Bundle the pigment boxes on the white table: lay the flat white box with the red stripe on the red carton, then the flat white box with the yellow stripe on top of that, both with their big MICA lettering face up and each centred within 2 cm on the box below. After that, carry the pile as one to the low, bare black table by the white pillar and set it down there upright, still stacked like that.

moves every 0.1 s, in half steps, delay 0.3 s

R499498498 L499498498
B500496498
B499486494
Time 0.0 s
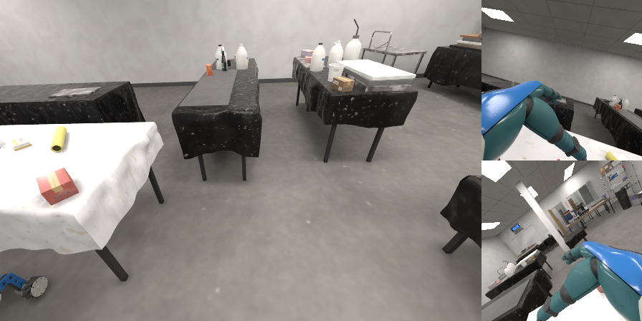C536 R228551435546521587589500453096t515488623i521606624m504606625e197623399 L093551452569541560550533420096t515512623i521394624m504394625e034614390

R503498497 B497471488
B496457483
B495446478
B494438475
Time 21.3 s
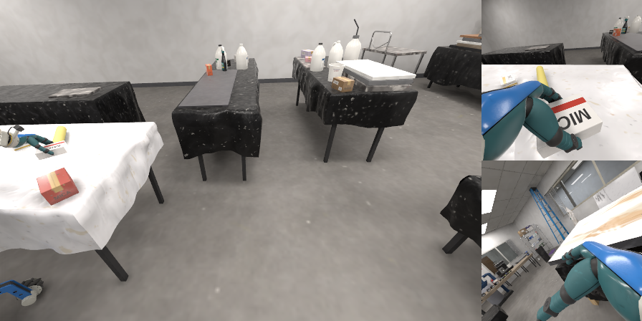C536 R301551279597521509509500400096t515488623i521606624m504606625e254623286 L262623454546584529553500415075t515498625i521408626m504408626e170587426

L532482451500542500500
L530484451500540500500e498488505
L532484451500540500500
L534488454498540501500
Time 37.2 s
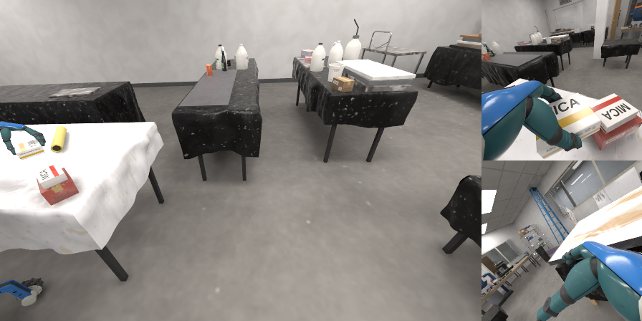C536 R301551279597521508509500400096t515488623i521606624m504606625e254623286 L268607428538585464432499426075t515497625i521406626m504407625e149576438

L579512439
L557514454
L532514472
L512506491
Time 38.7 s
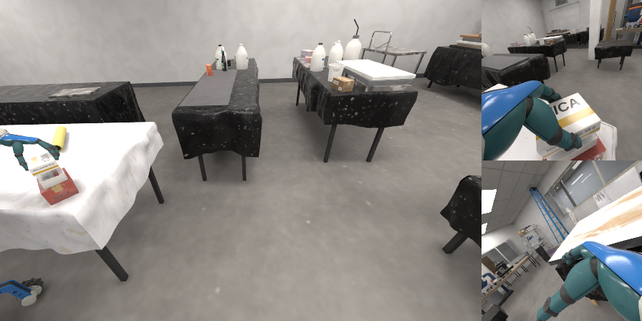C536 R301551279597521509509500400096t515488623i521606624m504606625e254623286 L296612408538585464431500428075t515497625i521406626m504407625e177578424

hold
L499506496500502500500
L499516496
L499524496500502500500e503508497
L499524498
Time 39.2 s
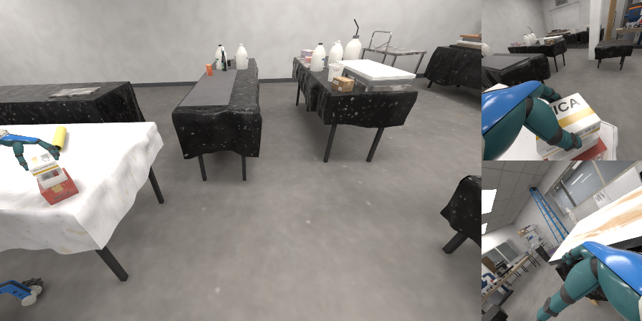C536 R301551279597521509509500400096t515488623i521606624m504606625e254623286 L295612408538585464431500428075t515497625i521406626m504407625e177578424

L499520498
L497518499t500491500i500502500m500505499
Lt500497500i500501500m500502500
Lt500501500i500499500m500499500
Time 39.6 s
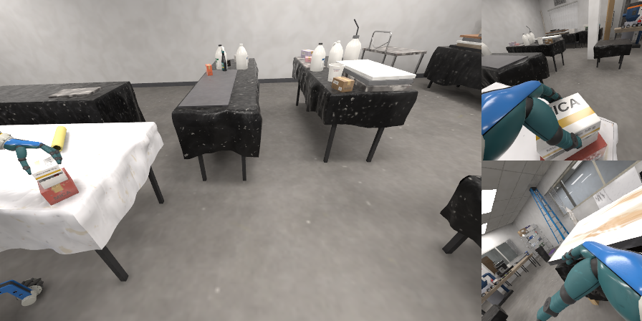C536 R301551279597521509509500400096t515488623i521606624m504606625e254623286 L296617408537585463430500429075t515497625i521406626m504407625e177580423

Lt500503500i500497500m500497500
Lt500505500i500495500m500495500
Lt500511499i500492499m500489500
Li500493498m500491500
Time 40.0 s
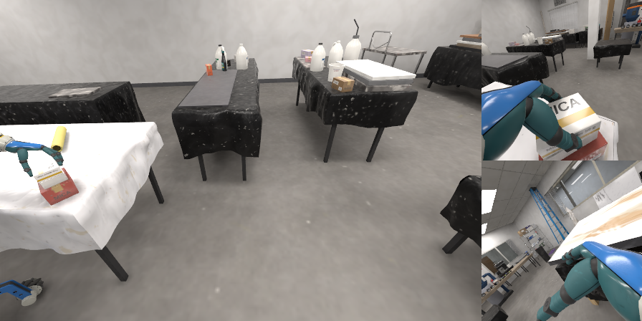C536 R301551279597521509509500400096t515488623i521606624m504606625e254623286 L295619407538585463430500429078t516498625i521405626m504405625e177581423

L497496499t500507499m500495500
hold
hold
Li500496499
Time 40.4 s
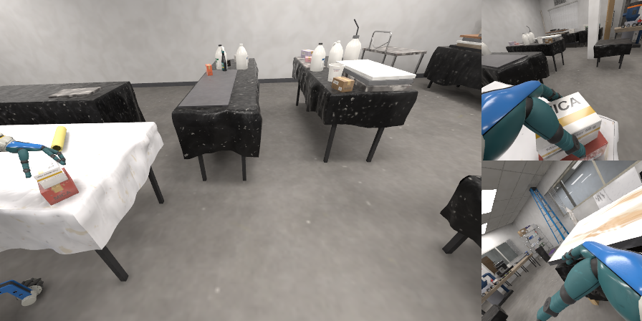C536 R301551279597521509509500400096t515488623i521606624m504606625e254623286 L295619408537585463430500429096t516509624i522398625m504395625e177581423

Li500495498
hold
Li500498499
hold
Li500498499
Lt500501500i500496499
Lt500507497i500488495m500495498
Lt500516492i500480489m500487493
Lt502520487i500476484m500481488
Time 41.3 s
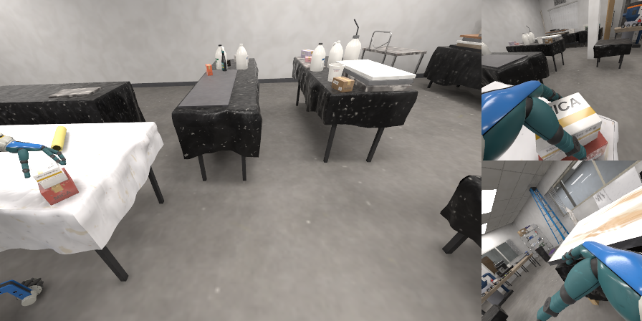C536 R301551279597521509509500400096t515488623i521606624m504606625e254623286 L296619408538585463430500429096t515511624i521399626m504395625e177581423

Lt500518487m500481486
Lt499511490i500489490
Lt496505495m500493494
Li500498498
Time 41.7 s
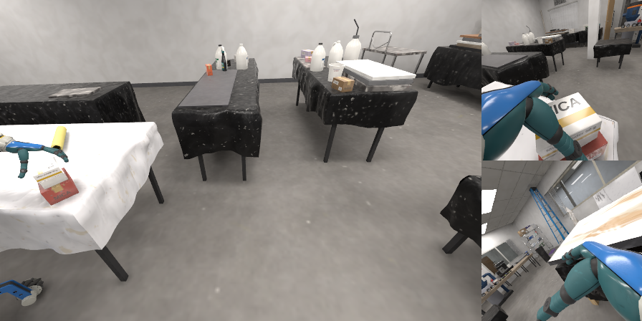C536 R301551279597521509509500400096t515488623i521606624m504606625e254623286 L296619407537585463430500429096t517528614i521377614m504380616e177581423

Lt500501499
Rt500499500i500502500 Lt502501499
Rt500493497i500508496m500504498
Rt498486493i500515492m500512493
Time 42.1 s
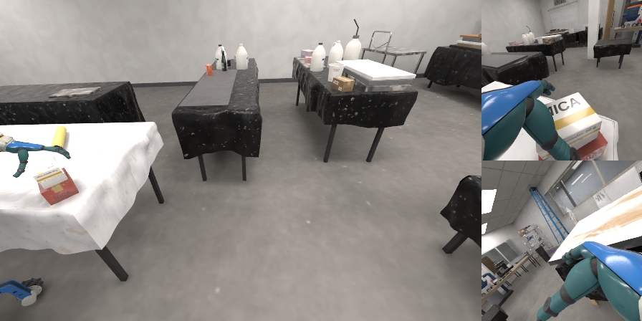C536 R301551279597521509509500400096t515488623i521606624m504606625e254623286 L296619407538585463430500429096t514536607i521370607m504370608e177581423

Rt501481488i500520486m500518488
Rt502483487i500519485m500518486
Rt500489490m500512490
Rt500495494m500507494
Rt497498498
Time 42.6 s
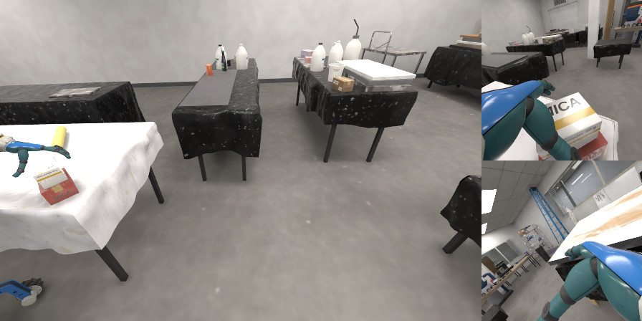C536 R301551279597521509509500400096t515471614i521621616m504621616e254623286 L296619407538585463430500429096t515536606i521370607m504370608e177581423

Rt500499499
R498490501t500507507i500488510m500488510 L493498503t500492507i500512510m500512510
R498480505500496500500t501512509m500488510e506488519 L482498514t500488510
R500472517496488501500t501511508i500487509m500488509e502484544 L472500526499500498500i500513510m500512510
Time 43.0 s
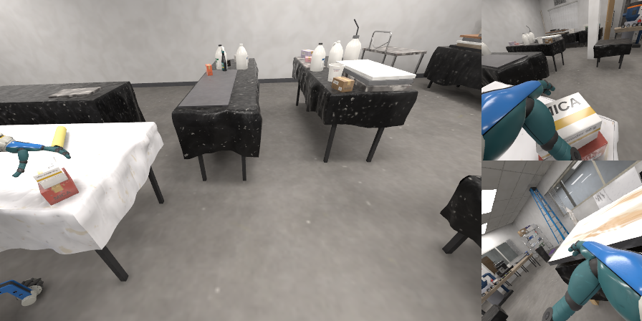C536 R301551279597521509509500400096t514464607i521629607m504630608e254623286 L296619407538585463430500429096t515536606i521370607m504370608e177581423

R505468535493476503500t500509506e494482571 L463500536497500497500t500492506m500506504
R508472548490466502500t500502502i500497501m500499500e486484583 L462504534497500497500t500498502i500502501m500501500
R511478556490462502500t500503501i500493503m500497500e486488563 L467502530497500497500t500501499i500504502m500502500
R511488556490462502500t500497498i500500501m500499501 L474504521496500495500i500501500m500501501
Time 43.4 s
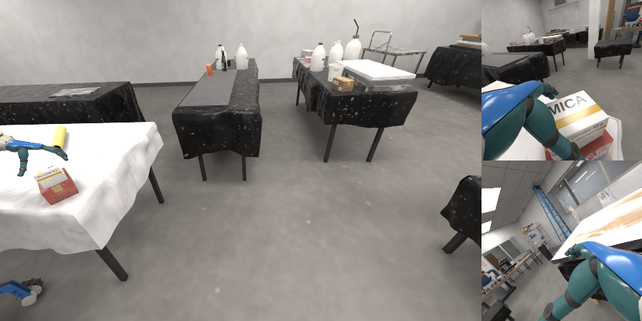C536 R302548281597522514514499401096t515475615i521616618m504618619e255620290 L292620411538585463430500429096t515526616i521383618m504382619e174582425

R513494553490462502500t500500499 L479502517t500499500
R513500553489462504500t500503501i500502499m500501500 L482504514497500497500t500497502m500499500
R514502552489462504500t500512505i500493503m500496501 L482504514497500497500t500496502i500503501m500502500
R513506555491462504500t500500501i500501499m500500501 L484506513497500497500t500501500i500499500m500501500
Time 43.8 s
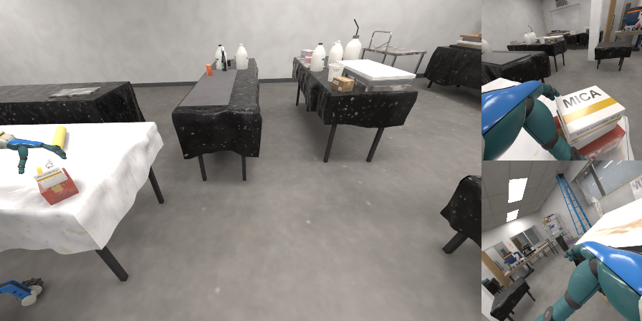C536 R304544293590526536539492408096t515477617i521613620m504615619e253617303 L286621416540583461430500429096t515525616i521386619m504384620e167583429

R513508555490462502500t500500501i500499500m500499500e496504500 L485506512496500495500t500499500
R513510555490462502500t500495498i500504498m500502500e506508476 L487504511
R515512554491462504500e509506473 L488504509497500497500
R515514554491462504500m500501500 L490504506497502497500
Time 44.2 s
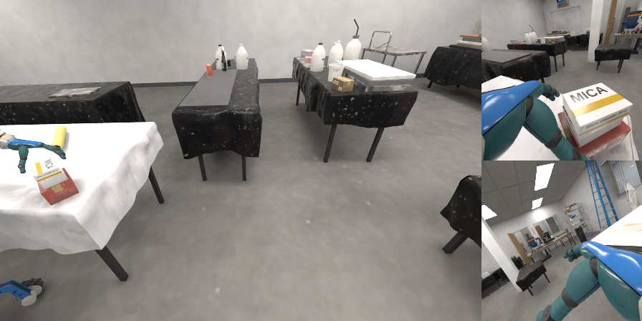C536 R307546306576532557563487423096t515482619i521612620m504615620e252617306 L283622419542581459430500428096t515522618i521386619m504385620e162585431

R514516557491462504500 L488506507496500495500
R513518559489462504500e499506492 L488506509496500495500
R513520559489460504500e507508474 L490506508497500497500
R514524557490462502500e504508477 L491506506497500497500
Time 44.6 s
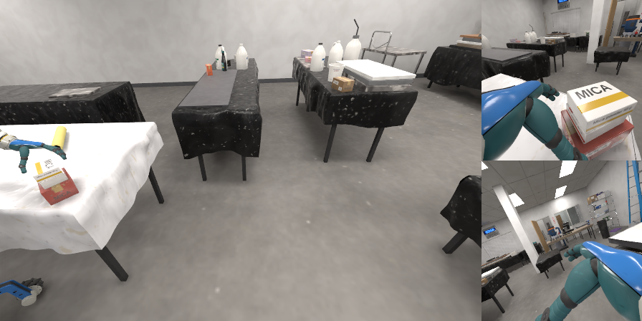C536 R309549318558538572581484443096t515479618i521614619m504616620e253618302 L281624421544579457430500429096t515521618i521385619m504385620e159587432

R514526557491462504500e501506491 L491506504497500497500
R513530559491462504500e496502501 L491506506497500497500
R513530559491462504500 L492508507497500497500
R514536561491462504500 L491508506496500495500
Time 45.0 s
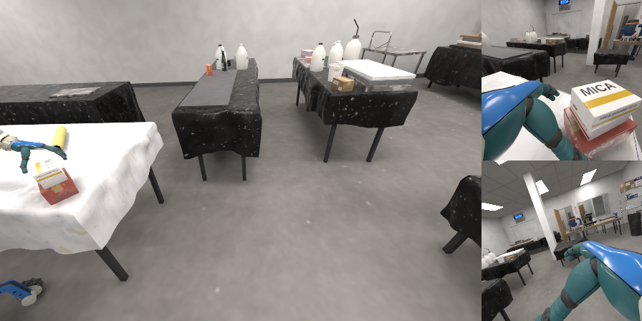C536 R311555331536545582593483468096t515479618i521614619m504616620e254618299 L279625423546577455430500429096t515521618i521385619m504385620e156588433

R514536561490462502500 L491508506
R512540564490462502500 L493506505499500496500
R511544565491462504500 L494508502497500497500
R511550565489462504500 L494510502496500495500
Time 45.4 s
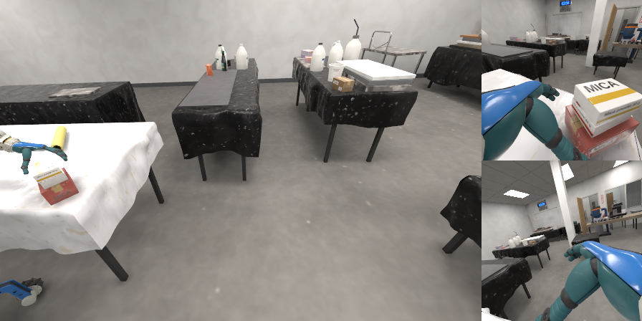C536 R313562344512552585599484496096t515479618i521614619m504616620e253619300 L278627424548574453430500429096t515521618i521385619m504385620e154590433

R511554565491462504500 L494510502496500495500
R509560565490464502500 L494510502497500497500
R508566568490464502500 L496510501497500497500
R508576568490464502500 L496512500497500497500
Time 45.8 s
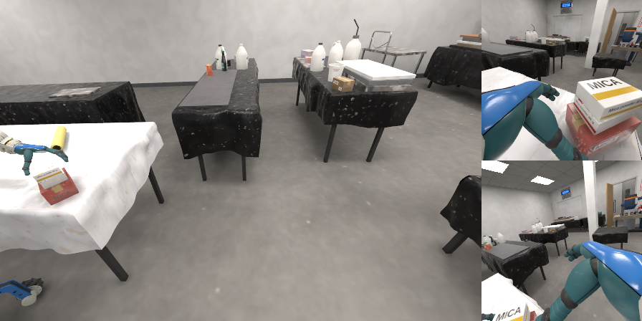C536 R315572357488558580596488524096t515479618i521614619m504616620e254618301 L277630425550572451430500429096t515521618i521385619m504385620e152592433

R507582566491464504500 L497512499497500497500
R504590565491466504500 L497512499497500497500
R500592560493472503500 L499512498499500496500
R496598555493476503500 L499514498499500496500
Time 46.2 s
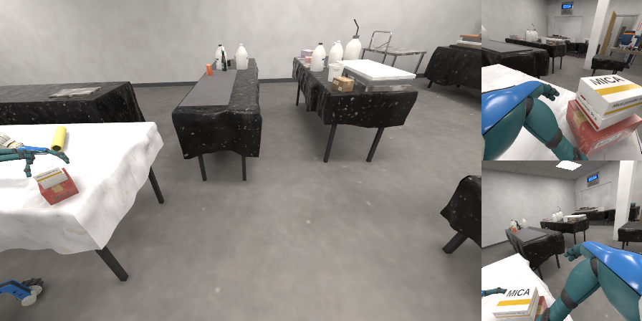C536 R316587370466563570587492549096t515479618i521614619m504616620e255616302 L277632425551570450430500429096t515521618i521385619m504385620e151594432

R494600550494478500500 L501512497
R494600543496482500500 L500512496497500499500
R491604538496486501500 L502512493
R488602530496490501500 L502512495499500498500
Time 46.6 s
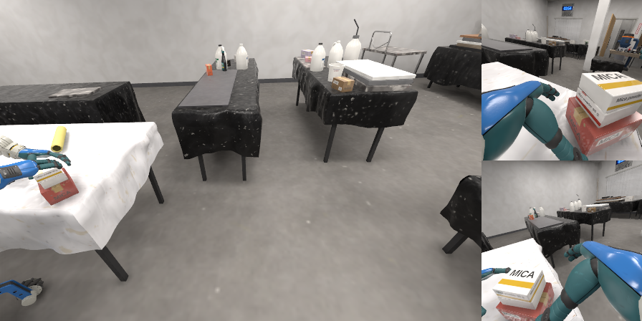C536 R316607382451566558575498566096t515479618i521614619m504616620e255614304 L277636425553568449430500429096t515521618i521385619m504385620e151596432

R488598524497494499500 L502510495e507502497
R490582517499496498500 L502508495
R491556510 L500504496
R494528502
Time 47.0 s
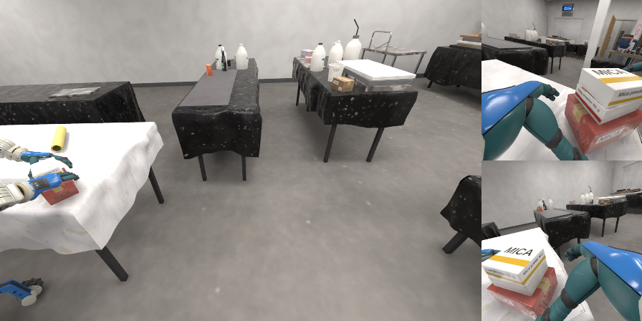C536 R314629390445567551568500573096t515479618i521614619m504616620e254614307 L278639424553567448430500429096t515521618i521385619m504385620e151598431

L499498498
L499496498
hold
hold
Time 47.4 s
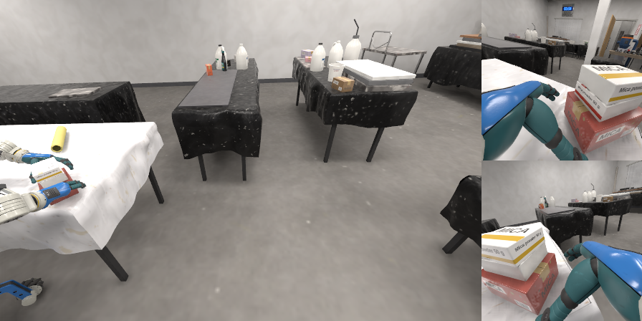C536 R313640392445567550567500574096t515479618i521614619m504616620e253615307 L278640424553567448430500429096t515521618i521385619m504385620e152598430

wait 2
R497494499 L499496496
hold
R497494497
R497496497 L499498498
hold
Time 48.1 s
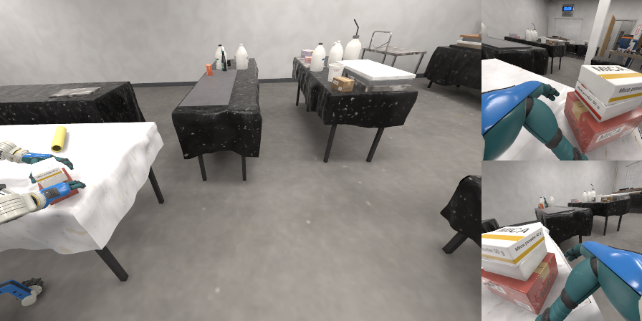C536 R312639392445567550567500574096t515479618i521614619m504616620e253615307 L278640424553567448430500429096t515521618i521385619m504385620e152598430

hold
R493500505 L506498489t500499500i500502501
R487504510t500502501i500499501m500499500 L514500481t500495502i500505502m500502500
R482506514499500503500t500506502i500497501m500497501 L520504475t500499500i500502501m500500501
R480506514t500503502i500497502m500497502 L521506477500500500500t500496502i500504502m500501501
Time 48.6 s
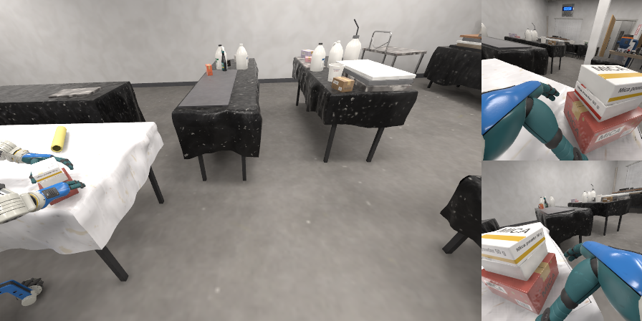C536 R312639391445567550567500574096t515479618i521614619m504616620e252616307 L278640424553567448430500429096t515521618i521385619m504385620e152598430

R480504514t500506502i500496502m500498501 L519506477t500492503i500505502m500503501
R480506514t500513504i500492503m500496501 L516504481t500500501i500500501m500502501
R482502514t500502500i500499500m500499500 Lt500501500i500501500m500502501
R485502512t500495498i500503499m500501500 Lt500497501i500504501m500503501
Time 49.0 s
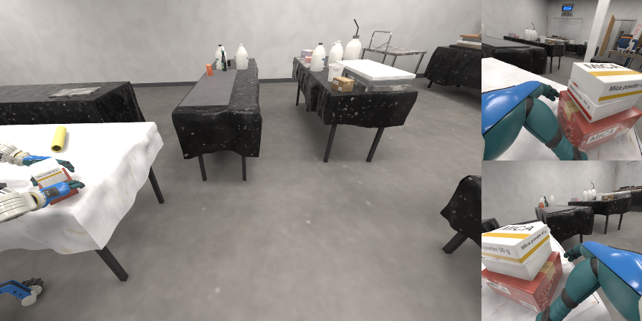C536 R309641394445567550567501574096t515482619i521612620m504613621e251617308 L282641420553567448430500429096t515518619i521388620m504385621e156600428

Rt500491497 L499496496t500502499i500499499m500500501
R494498502t500495499 Lt500503499m500499500
R497496499 Lt500505499i500495499
Li500498500
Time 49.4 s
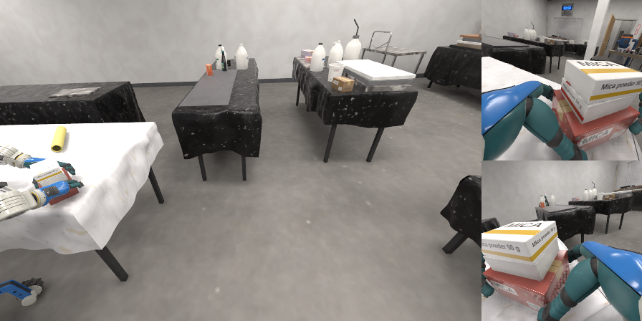C536 R306642397445567550567501574096t515486621i521610621m504611622e249618309 L285642418553567448430500429096t515515621i521391622m504389622e158601426

Li500501500
Rt500511505i500489505m500489504 L499498498t500488505i500503501m500512504
Rt500512505 Lt500486504m500512503
Rt500512504i500493503m500489503 Lt500498500m500511502
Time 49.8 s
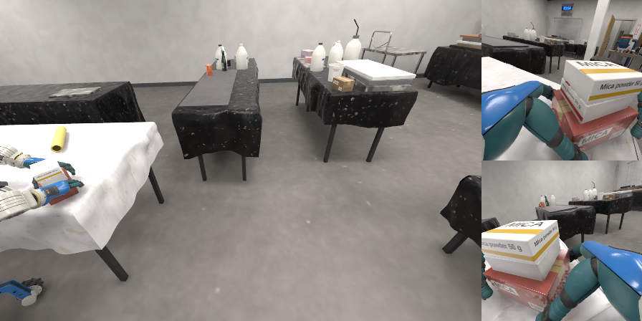C536 R306642397445567550567501574096t515481620i521612621m504613622e248618310 L285642417553567448430500429096t515519620i521386620m504388622e158601426

Rt501499499i500501499m500488500 Lt501499500m500501501
Rm500488500 Lt500497502i500506502m500502501
Rt501503501i500498501m500501500 Lt500490504i500507503m500503501
Rt501511504i500495503m500502501 Lt501486504i500507502m500504500
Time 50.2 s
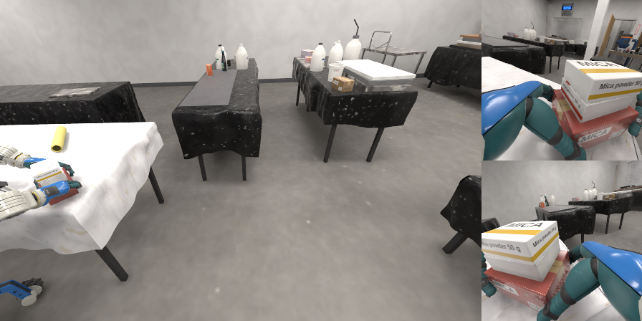C536 R306642397444567550567501574096t514486622i521608623m504601625e249618309 L285642417553567448430500429096t515513622i521388621m504397625e158601426

Rt501516505i500492503m501500501 Li500505502
Ri500491503m500497500 Li500506502
Rt501514504 Lm500505501
Li500506502
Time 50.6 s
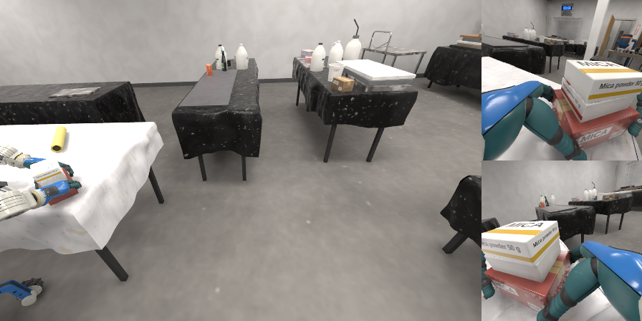C536 R306642397445567550567501574096t514485622i521610623m504600626e248618309 L284642417553567448430500429096t514514622i521390622m504397625e158601426

Rt501515504
hold
R496498500 L500496500
R496492500 L500490500
R496482500 L500480500
R496464500 L499462498
R496446500e509492496 L499444498
R496436500501500497500e517490489 L499436498
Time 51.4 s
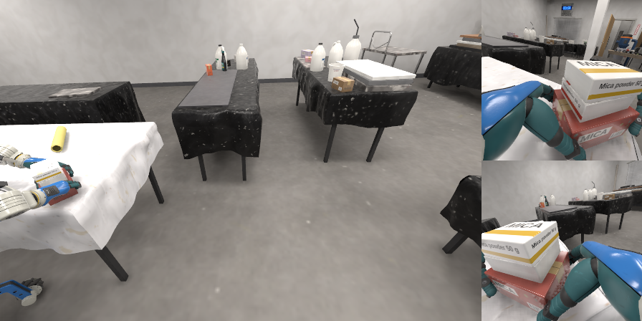C536 R306642397444567550567501574096t514485622i521608623m504598625e249618309 L284642417553567448430500429096t514512623i521391622m504397626e158601426

R496438500e522488485 L499438498
R496452500t503515504i500494502e518488486 L501452497t504490503m499506500
R498466501e514488492 L501464497
R496480501e507492497
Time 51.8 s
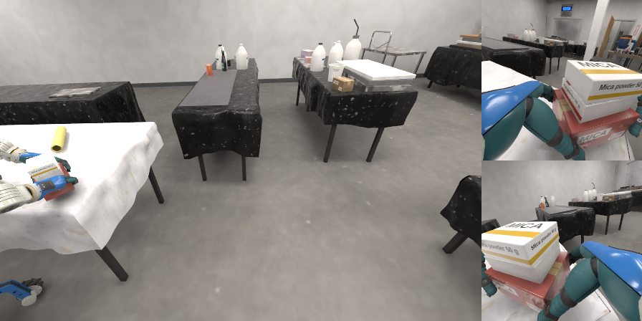C536 R306634397445567550568501574096t513485622i520607624m504598625e250617308 L284634418553567448429500429096t513512623i521391622m504397626e158598428

hold
hold
Lt505488503m500505500
hold
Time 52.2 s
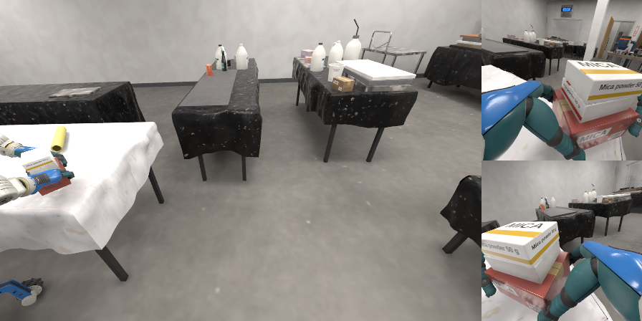C536 R306628397445567550568501574096t513485622i520607624m504598625e253616306 L285628418553567448429500429096t513513623i521391622m504397625e158595430

B502499498
B507495492
B515489482
B523483472
B530477463
B537471454
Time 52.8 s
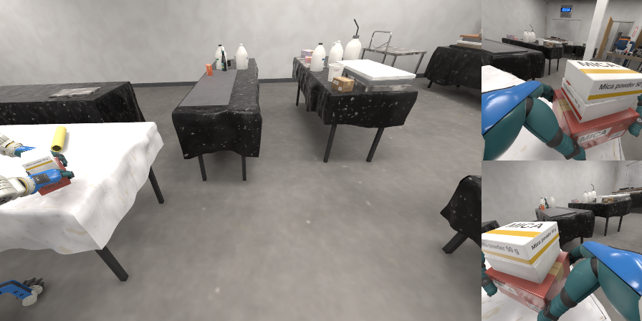C536 R307627396445567550568501573096t513485622i520607624m504598625e254616305 L286627417553567447429501430096t514511623i521391622m504397625e160595430

B543466446
B548462440
Rt503515504i501495502 B551459435
B555456431
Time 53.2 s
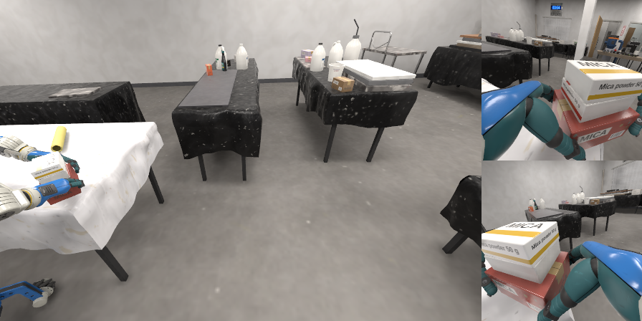C536 R330627380451567555575501566096t513485622i520607624m504598625e268615295 L311628403547566442422500437096t514511623i521391622m504397625e187595428

B557454428
L500492494 B557453427
B557454427
B555456430
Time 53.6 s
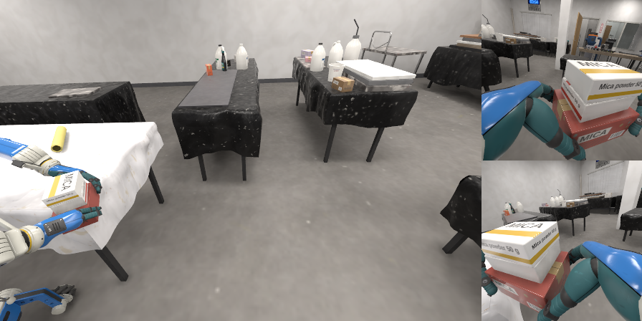C536 R367628345461567563586501552096t513486622i520608623m504599625e291615272 L353628371536567435412500452096t514511623i521391622m504397625e235595418

B553458432
B549460437
B544465444
B539469451
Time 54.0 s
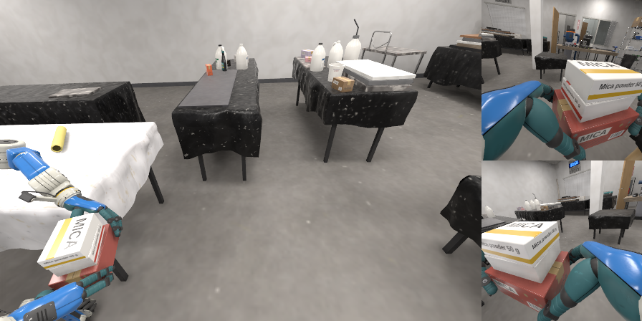C536 R401628298475567570594501533096t513486622i520608623m504599625e311615242 L392628326522567429404500471096t514511623i521391622m504397625e286595396

B533475458
B526481468
B518487478
B510492487
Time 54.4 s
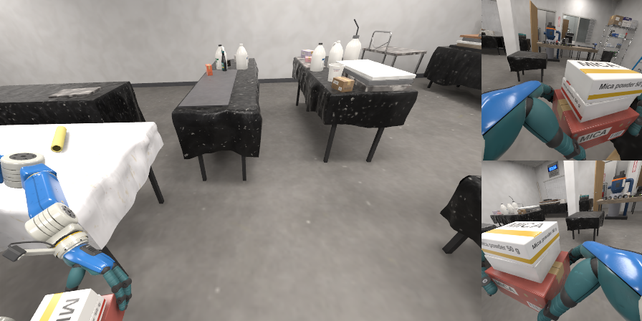C536 R421628255486567573598501517096t513486622i520608623m504599625e322616216 L416628284510567426401500487096t514511623i521391622m504397625e323595372

B504498496
B504501500
B509503501
B515504500
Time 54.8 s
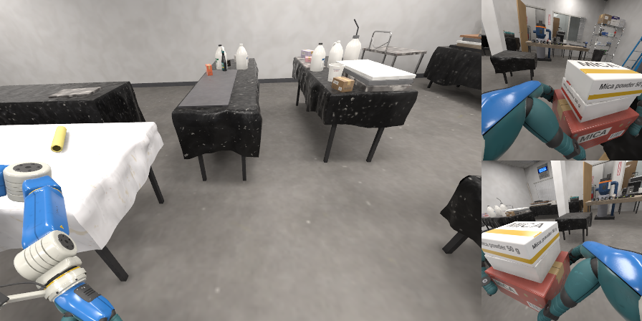C536 R427628236492566574599501510096t513486622i520608623m504599625e326616204 L424628265504567426400500494096t514511623i521391622m504397625e337595360

B521505500
B526506500
B531507500
Lt504491503m499506501 B536508500
